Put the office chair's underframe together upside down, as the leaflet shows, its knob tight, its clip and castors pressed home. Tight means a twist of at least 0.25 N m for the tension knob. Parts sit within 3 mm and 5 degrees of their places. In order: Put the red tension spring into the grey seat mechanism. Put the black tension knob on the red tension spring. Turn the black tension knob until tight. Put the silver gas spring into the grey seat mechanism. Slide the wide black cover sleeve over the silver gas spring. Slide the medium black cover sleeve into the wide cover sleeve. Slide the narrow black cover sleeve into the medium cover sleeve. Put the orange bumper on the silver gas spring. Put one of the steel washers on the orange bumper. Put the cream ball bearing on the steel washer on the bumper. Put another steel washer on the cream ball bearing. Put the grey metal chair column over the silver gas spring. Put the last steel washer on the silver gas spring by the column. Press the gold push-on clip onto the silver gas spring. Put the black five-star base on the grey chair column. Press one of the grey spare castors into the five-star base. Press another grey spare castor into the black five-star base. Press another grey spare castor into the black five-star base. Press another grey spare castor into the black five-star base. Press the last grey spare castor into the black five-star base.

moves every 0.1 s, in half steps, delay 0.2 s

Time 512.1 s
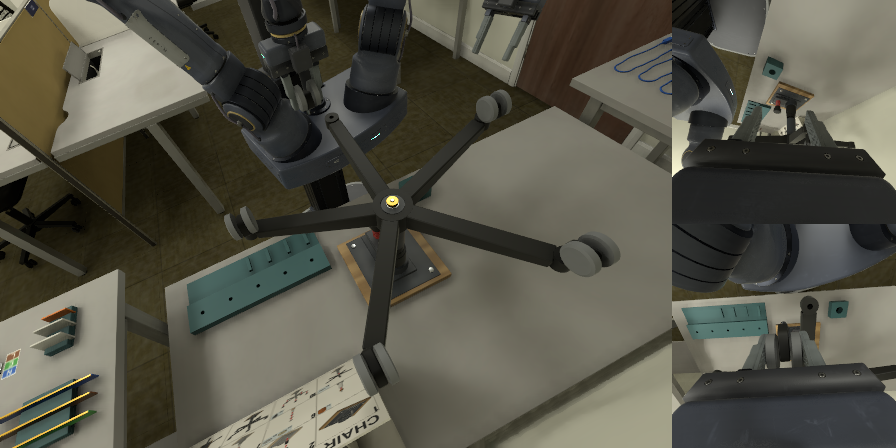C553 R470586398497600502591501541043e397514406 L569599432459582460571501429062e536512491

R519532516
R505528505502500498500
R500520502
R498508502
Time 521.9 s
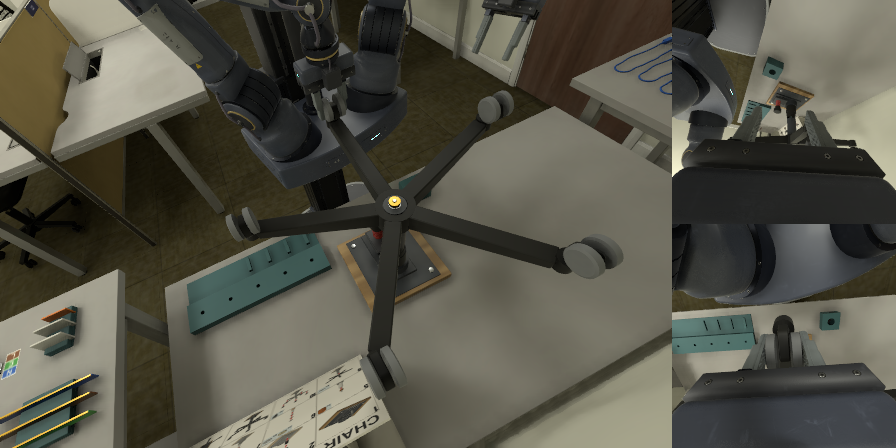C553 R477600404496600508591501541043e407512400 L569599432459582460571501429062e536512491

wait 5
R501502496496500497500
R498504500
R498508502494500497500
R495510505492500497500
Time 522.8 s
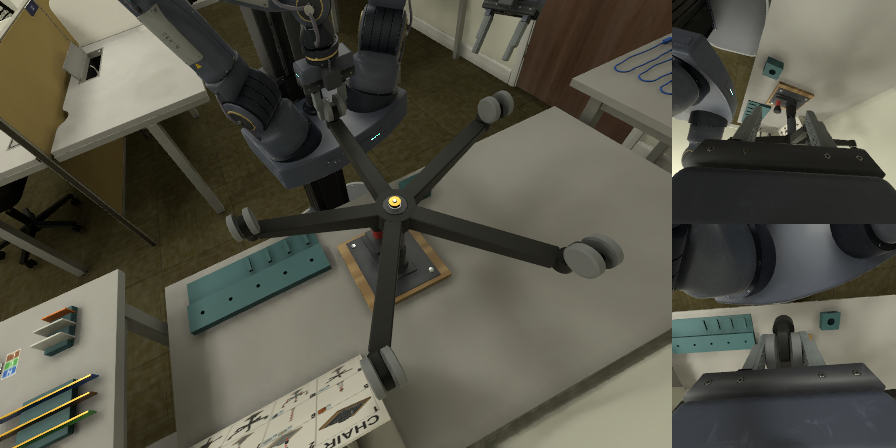C553 R477600404496600507591500541043e407512400 L569599432459582460571501429062e536512491

R494512509492502497500
R494512511492502497500
R494512509492500497500
R495510505492500497500
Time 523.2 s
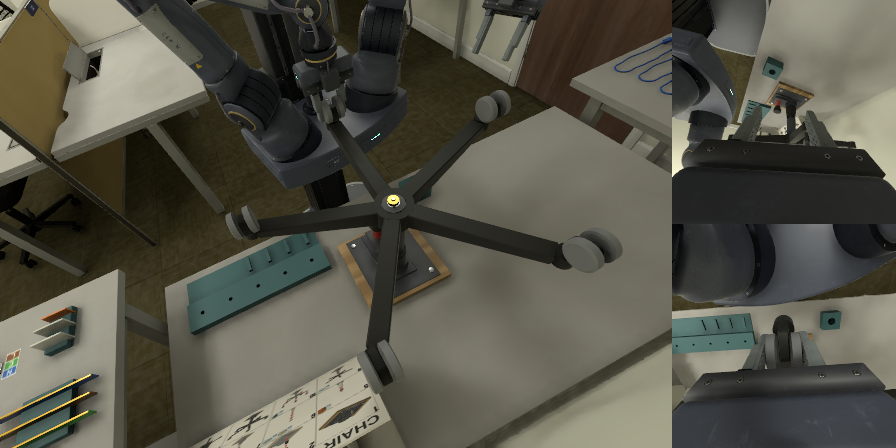C553 R476603406498600504591500541043e406512400 L569599432459582460571501429062e536512491

R495508503
hold
R498502500496500499500
hold
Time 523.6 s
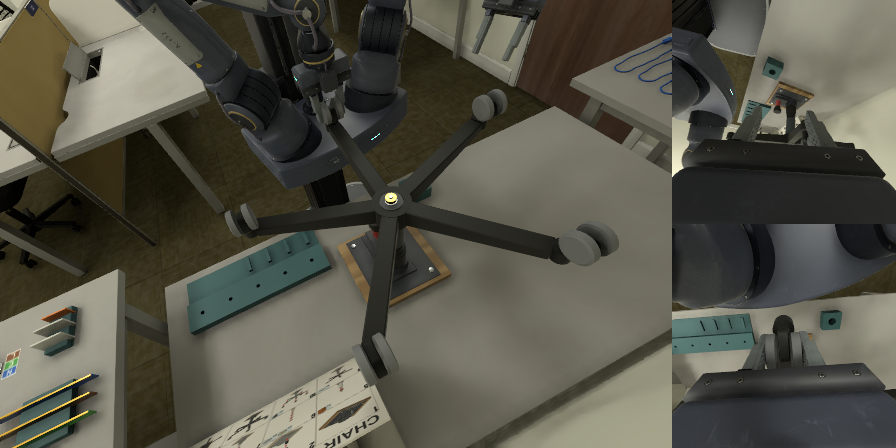C553 R476604407499600502591500541043e406512401 L569599432459582460571501429062e536512491

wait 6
R498500500498500500500
R498500500500500500500
hold
hold
hold
R500500500500500500523
hold
hold
hold
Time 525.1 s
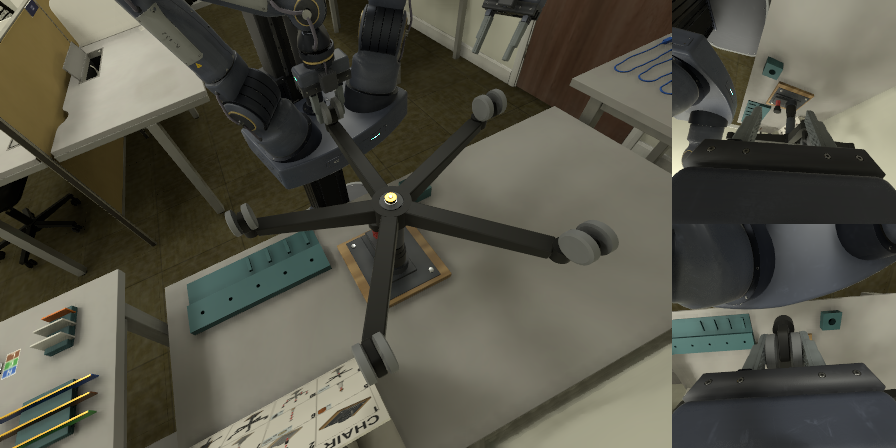C553 R476604407499600502591500541043e406512401 L569599432459582460571501429062e536512491

R498500502
hold
hold
hold
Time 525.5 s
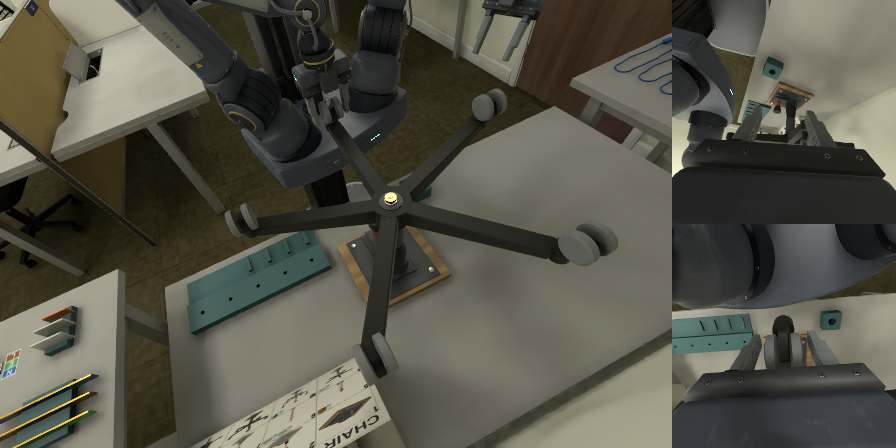C553 R476604407499600502591500541066e406512400 L569599432459582460571501429062e536512491

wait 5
R498484500
R498468500500500500505
R498450500
R496440499500500500503
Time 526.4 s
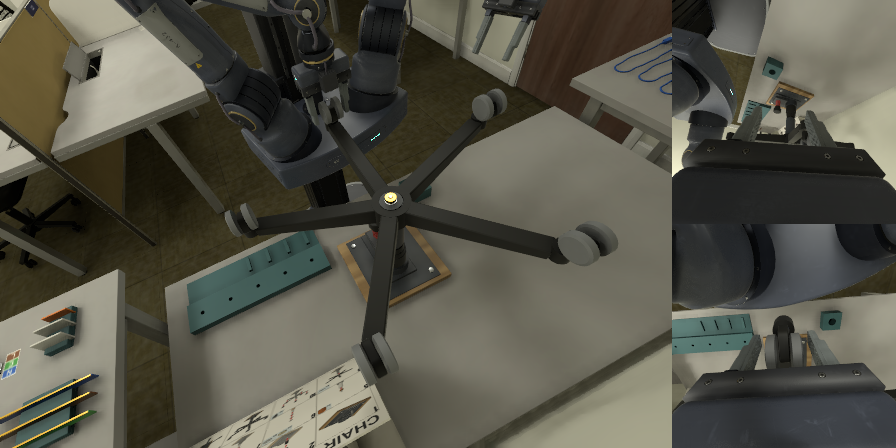C553 R476602407499600502591500541066e404512402 L569599432459582460571501429062e536512491

R492438497
R487440492
R470448476498502500500
R450458460496504499500
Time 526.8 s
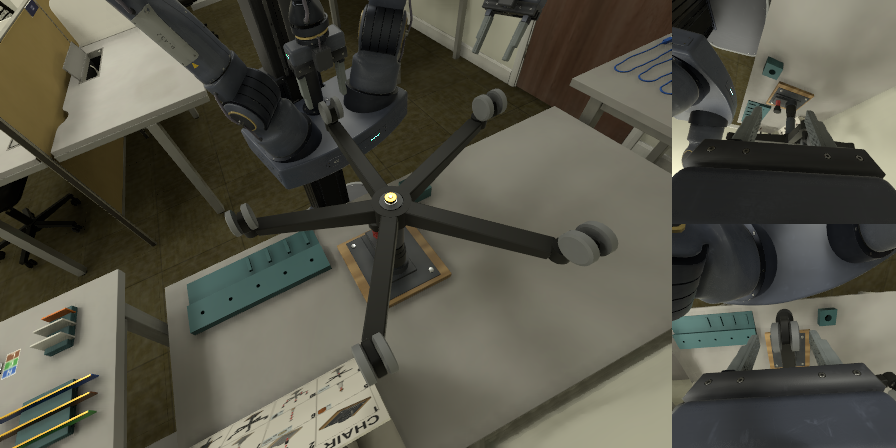C553 R475590406499600502591500541071e398514405 L569599432459582460571501429062e536512491

R438474448496506499500
R433488441498506500500e448526537
R428494436498506502500
R426492438496506501500
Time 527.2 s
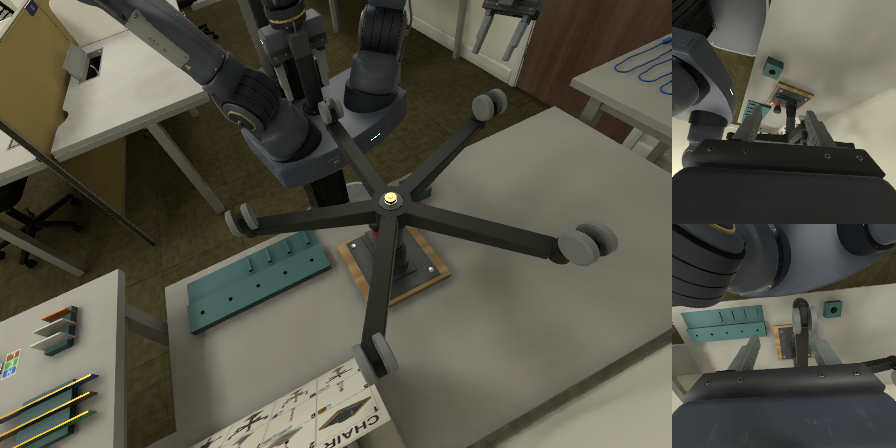C553 R466582399500600500592500539069e389518411 L569599432459582460571501429062e536512491

R426490440496506499500
R423488441496506499500
R422490447496506501500
R418492450496506501500
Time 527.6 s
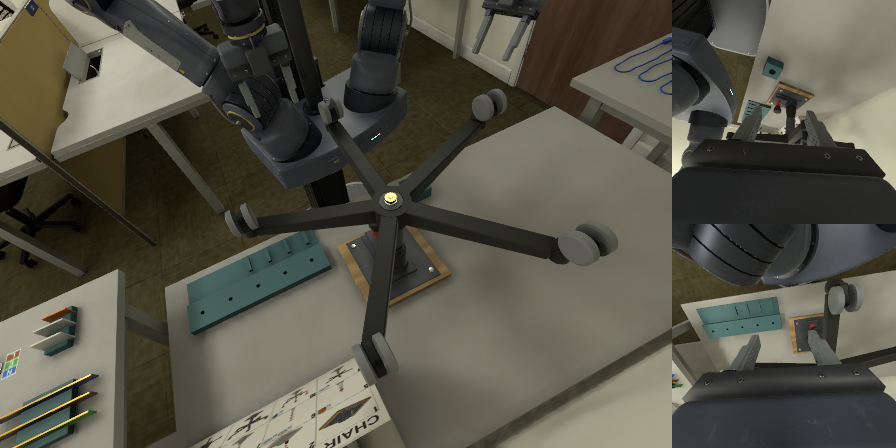C553 R449580384501600499594499534069e378525423 L569599432459582460571501429062e536511491

R417496452496506501500e476526530
R413498454496506501500
R413498456498506502500
R412498460498508502500
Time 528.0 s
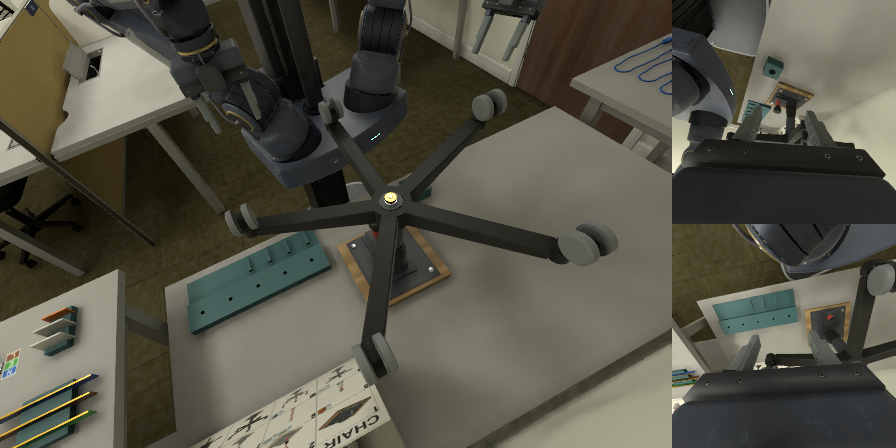C553 R431578374501600496595500530069e373530430 L569599432459582460571501429062e536512491

R414498460496508501500e489514518
R416498460496506501500
R420498461498506502500
R421498463498506502500
